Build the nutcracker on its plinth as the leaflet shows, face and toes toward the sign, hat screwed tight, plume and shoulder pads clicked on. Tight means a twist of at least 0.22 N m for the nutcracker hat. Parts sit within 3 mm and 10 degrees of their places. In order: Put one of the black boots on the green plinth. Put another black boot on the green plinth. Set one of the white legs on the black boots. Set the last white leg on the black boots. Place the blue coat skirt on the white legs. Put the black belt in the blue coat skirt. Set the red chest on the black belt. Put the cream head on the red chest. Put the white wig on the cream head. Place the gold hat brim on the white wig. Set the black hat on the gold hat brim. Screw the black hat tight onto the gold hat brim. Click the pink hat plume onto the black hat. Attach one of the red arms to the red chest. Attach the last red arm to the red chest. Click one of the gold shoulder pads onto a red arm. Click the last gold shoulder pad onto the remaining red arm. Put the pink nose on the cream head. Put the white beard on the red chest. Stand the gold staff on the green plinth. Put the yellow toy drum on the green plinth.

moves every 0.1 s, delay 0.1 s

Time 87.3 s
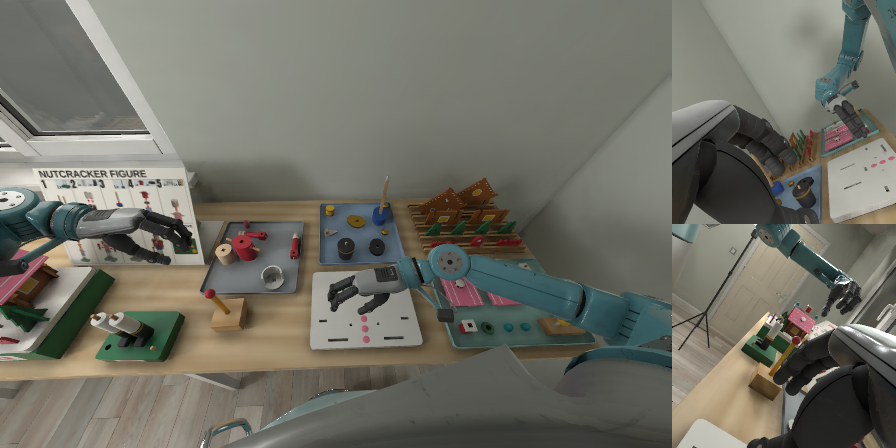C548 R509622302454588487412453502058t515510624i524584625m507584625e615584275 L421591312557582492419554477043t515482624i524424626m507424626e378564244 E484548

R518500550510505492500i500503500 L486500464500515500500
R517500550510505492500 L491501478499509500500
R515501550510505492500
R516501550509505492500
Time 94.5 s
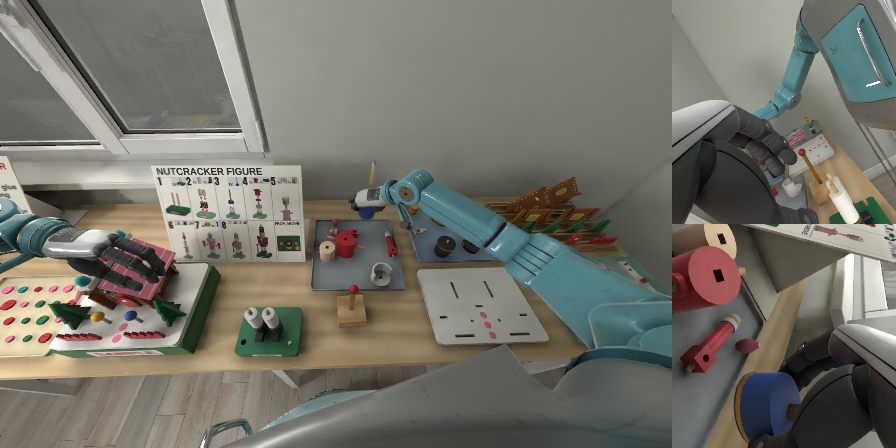C548 R526628383511585551402500521048t515516624i524579625m506579625e592584302 L417592299555582482416554491043t515482624i524424626m507424626e377563239 E484548

hold
hold
hold
R499498499500499500500
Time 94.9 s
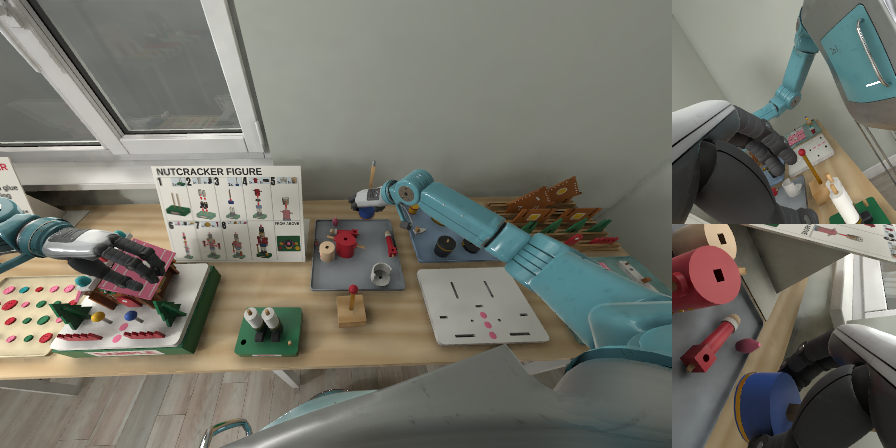C548 R526628383511585551402500521048t515516624i524579625m506579625e591584301 L417591299555582482416554490043t515482624i524424626m507424626e376563239 E484548

R497490495500495500500
R493482489500489500500
R484481478500484500500
R476484467500480500500
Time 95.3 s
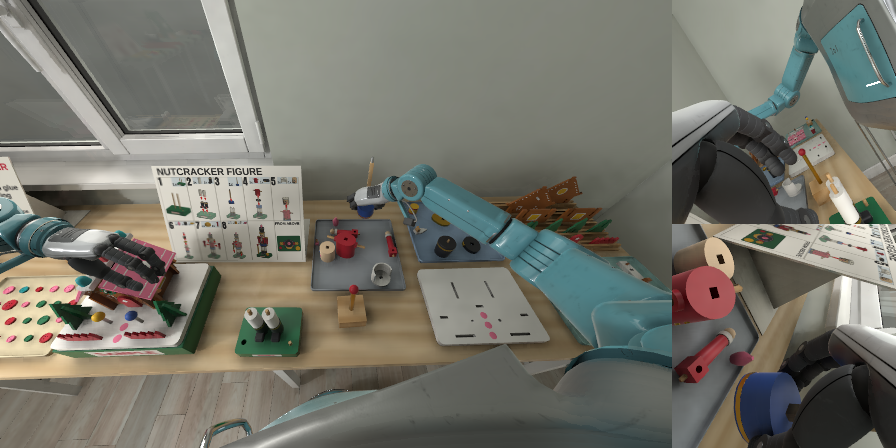C548 R524623380505585553400500510048t515516624i524579625m506579625e593583302 L417591299555582482416554491043t515482624i524424626m507424626e376563239 E484548

R472487461500478500500
R472488460500478500500
R471489460499478500500
R470490460499478500500
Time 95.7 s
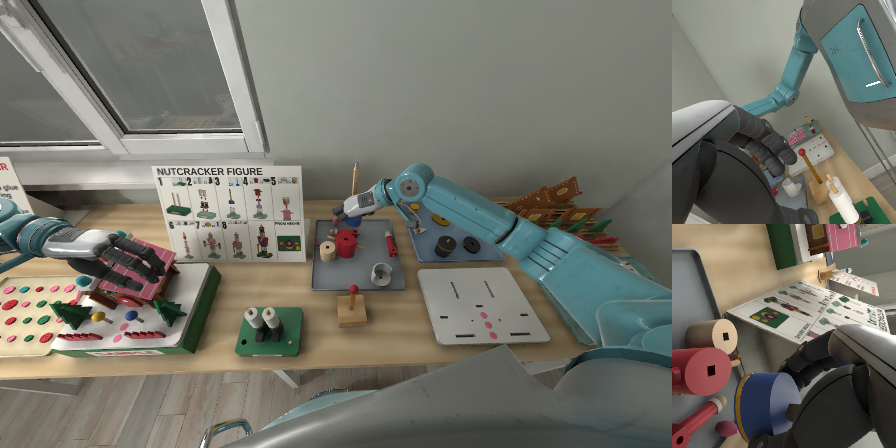C548 R511617363489585552402500478048t515516624i524579625m506579625e596581302 L417591299555582482416554491043t515482624i524424626m507424626e376563239 E484548

R469490460500478500500
R470491460500477500500
R470492461499477500500
R470492461499478500500
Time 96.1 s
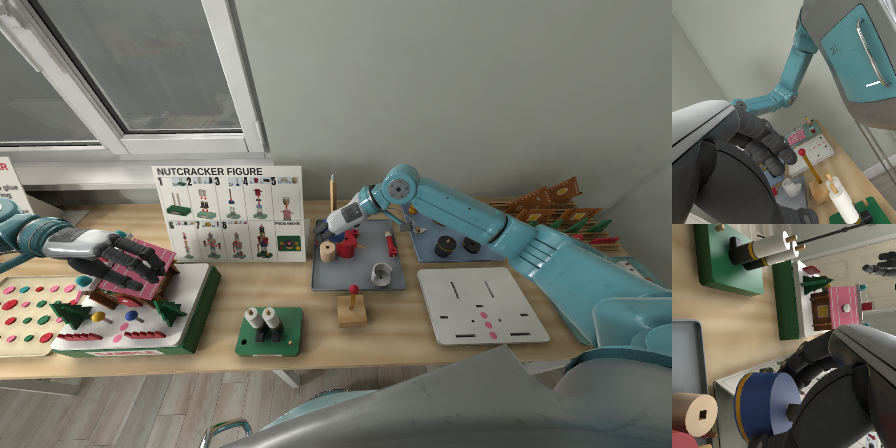C548 R500614348475585547413501451048t515516624i524579625m506579625e592581304 L417591299555582482416554491043t515482624i524424626m507424626e376563239 E484548

R471492461499478500500
R471491461500478500500
R471492461500478500500
R471493462499478500500
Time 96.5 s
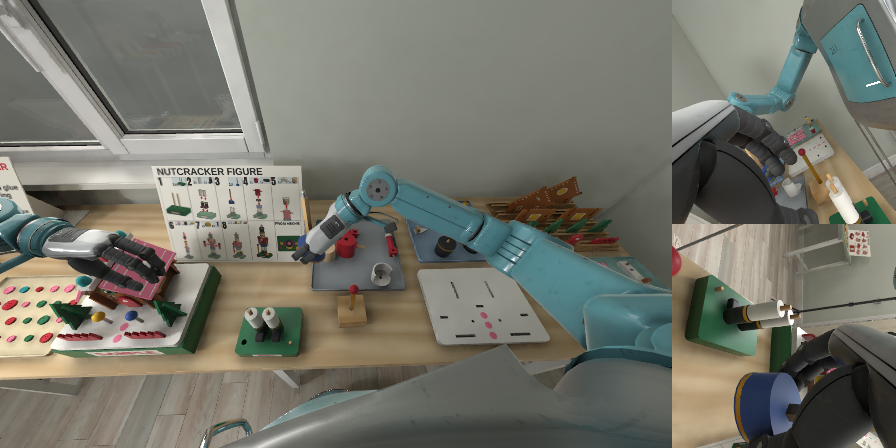C548 R485610328460585534437501423048t515516624i524578625m506579625e584582307 L417591299555582482416554491043t515482624i524424626m507424626e376563239 E484548

R470493462499478500500
R470492462500478500500
R470493462500478500500
R470494462500479500500
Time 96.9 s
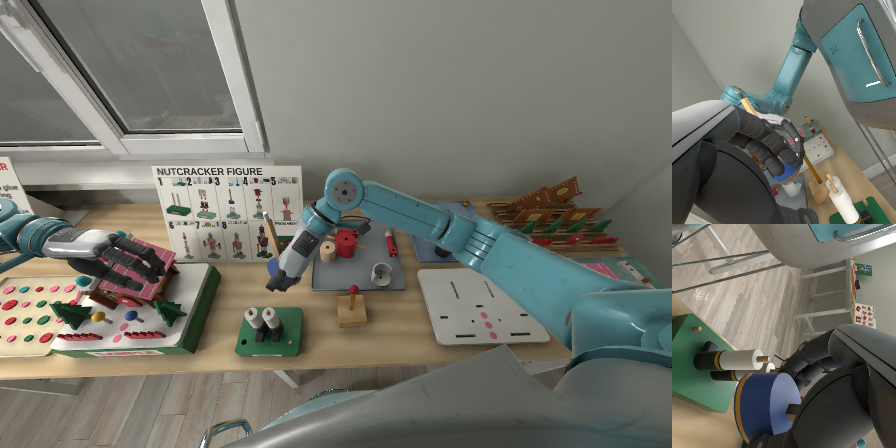C548 R474607313452585521461501408048t515516624i524578625m506579625e570583311 L417591299555582482416554491043t515482624i524424626m507424626e376563239 E484548

R472498465499480500500
R476504470499482500500
R486512482500486500500
R495516493500492500500
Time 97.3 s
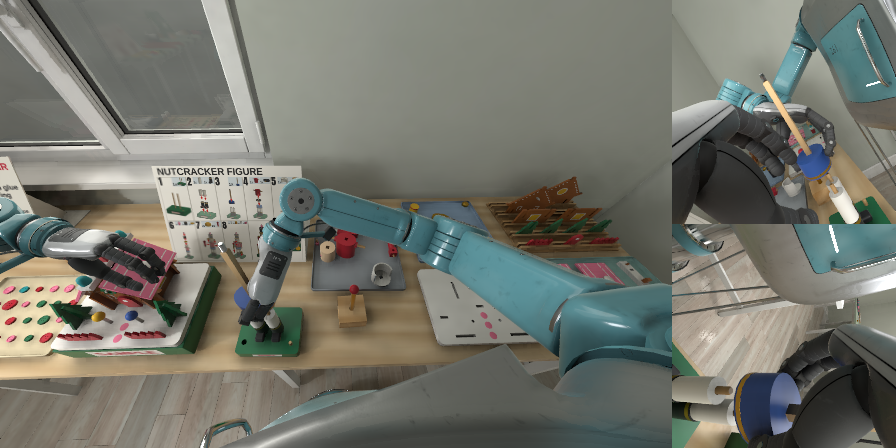C548 R461607296448585504493500400048t515516624i524578625m506579625e554583312 L417591299555582482416554491043t515482624i524424626m507424626e376563239 E484548

R500511499500496501500
R501504500500499501500
hold
hold
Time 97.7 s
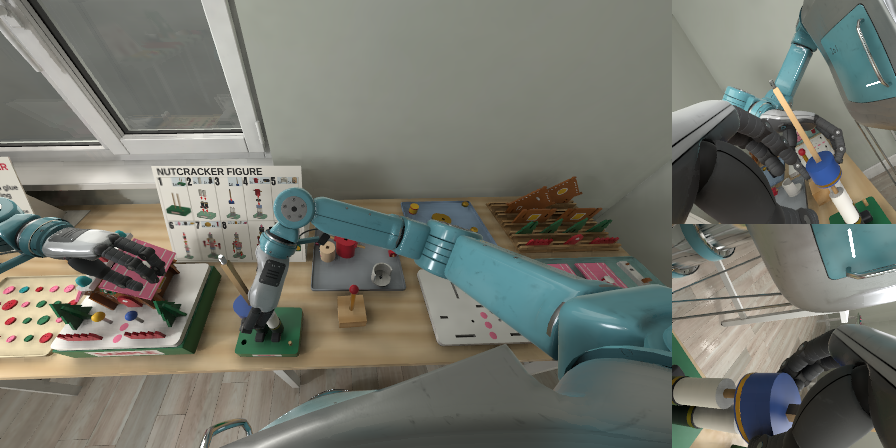C548 R461611295447585501499500400048t515516624i524578625m506579625e551584310 L417591299555582482416554491043t515482624i524424626m507424626e376563239 E484548

R500501501t500520496
R500503501500501499500
R500503500
R500503500
R500503500500499500500
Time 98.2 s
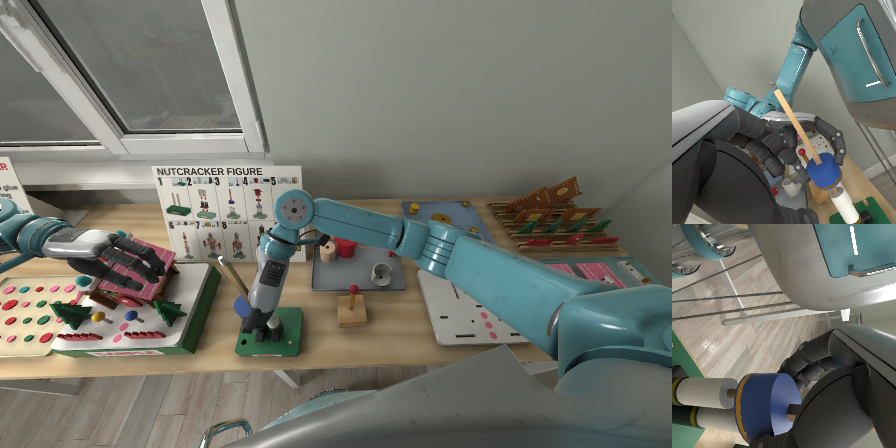C548 R461612295448585501498500400048t514516624i524578625m506579625e551584310 L417591299555582482416554490043t515482624i524424626m507424626e376563239 E484548

R500502501500497500500
R500501500
R499501499500500500500
R500501498500503500500
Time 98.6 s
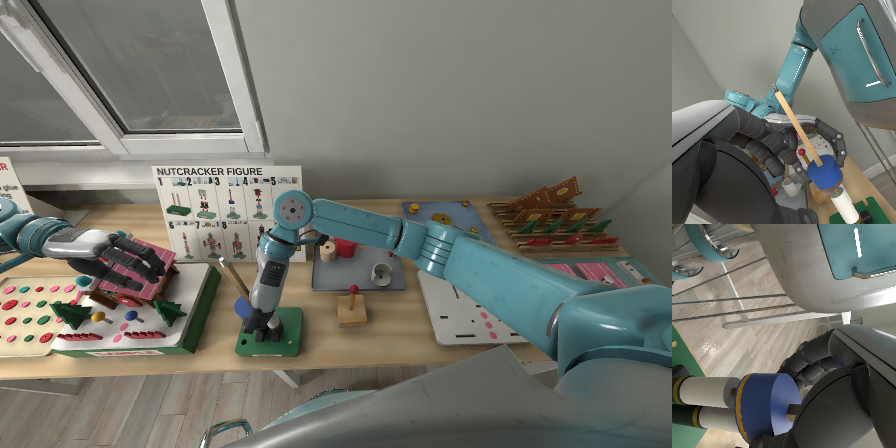C548 R461613295448585500500500400048t514516624i524578625m506579625e551584310 L417591299555582482416554490043t515482624i524424626m507424626e376563239 E484548

R501501498500505500500
R501501500500504500500
R501501501
R500501501500499500500
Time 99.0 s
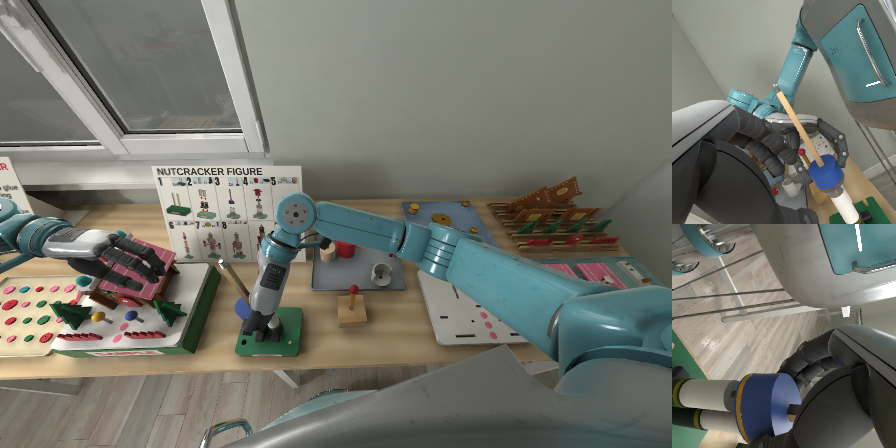C548 R461614295448585503495500400048t514516624i524578625m506579625e552585310 L417591299555582482416554491043t515482624i524424626m507424626e376563239 E484548

R500501501500497500500
R500503500
R500507500
R500508499
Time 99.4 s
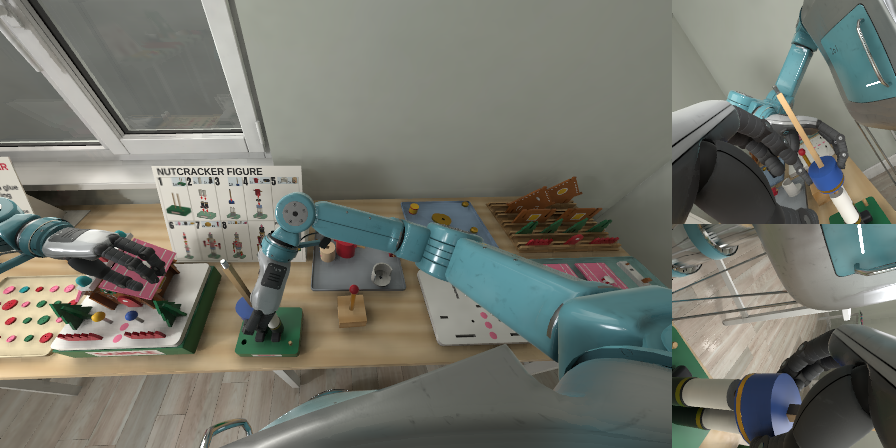C548 R461614295448585501498500400048t514516624i524578625m506579625e552585310 L417591299555582482416554491043t515482624i524424626m507424626e376563239 E484548

R500507500t502520497
R500504500
hold
hold
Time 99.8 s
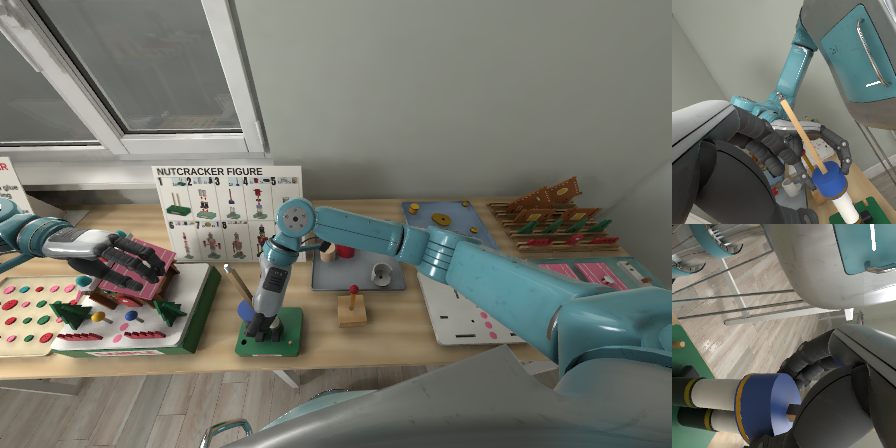C548 R461617295448585502497500400048t514516624i524578625m506579625e552586309 L417591299555582482416554491043t515482624i524424626m507424626e376563239 E484548

R500500500
Rt502515498i499492500m500493499
Rt501505500i500497500m500498500
Rt500499500i500501500m500501500
Rt500499500m500501500
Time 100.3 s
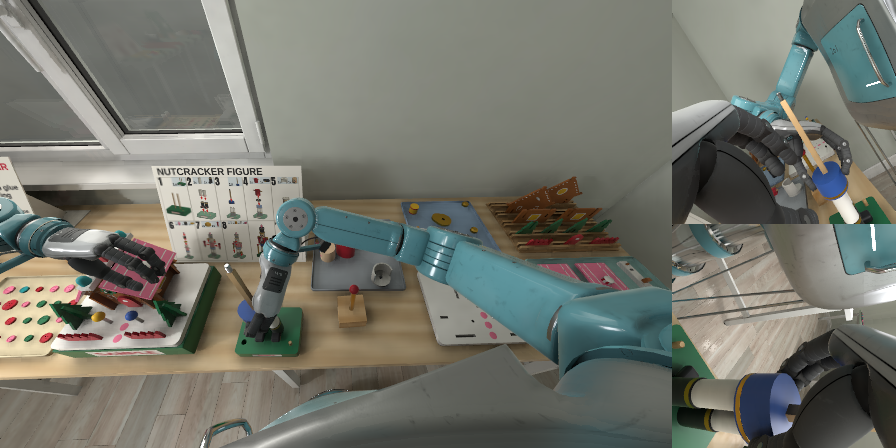C548 R461617295448585501498500400049t515515625i524579625m506579625e552586309 L417591299555582482416554491043t515482624i524424626m507424626e376563239 E484548

Rt500499500i500502500m500502500
Rt500498500i500502500m500502500
Rt500494500i500506500m500506500
Rt500491500i500508500m500508500
Rt500493500i500506500m500506500
Rt500497500
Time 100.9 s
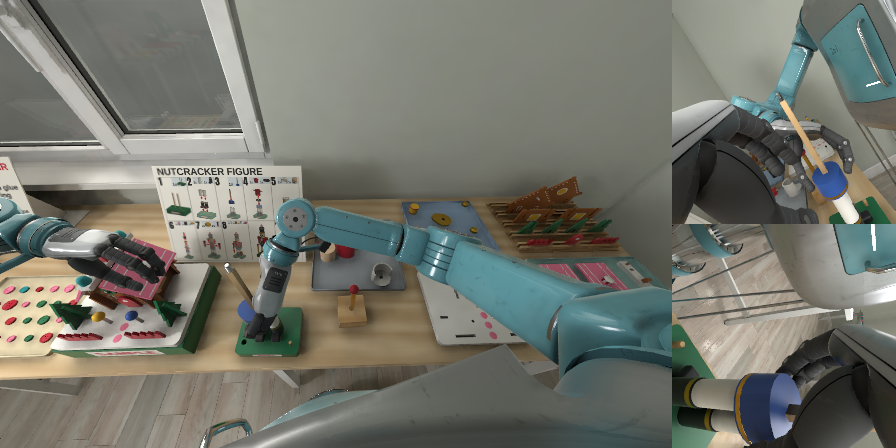C548 R461617295448585502497500400062t515508625i524585625m506586625e552586309 L417591299555582482416554491043t515482624i524424626m507424626e376563239 E484548

R501498500
R507489500
R515479500
R528476505
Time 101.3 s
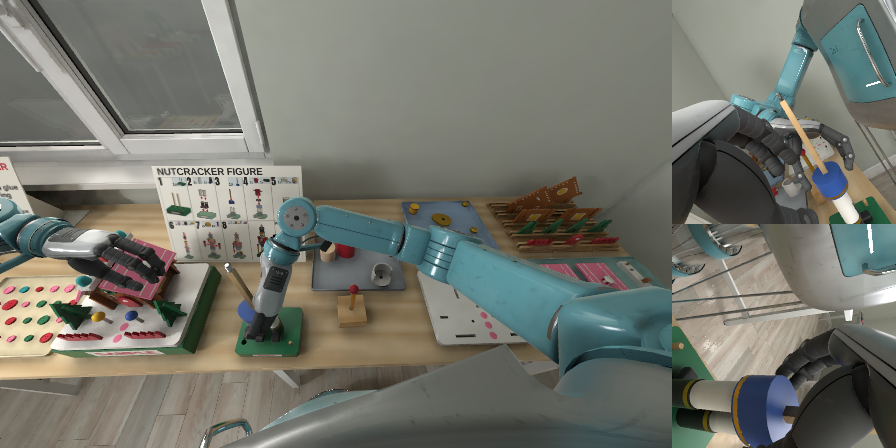C548 R462617295448585501498500400068t515505625i524588625m506588625e553586309 L417591299555582482416554491043t515482624i524424626m507424626e376563239 E484548

R535480510
R524489508
R508496503
hold
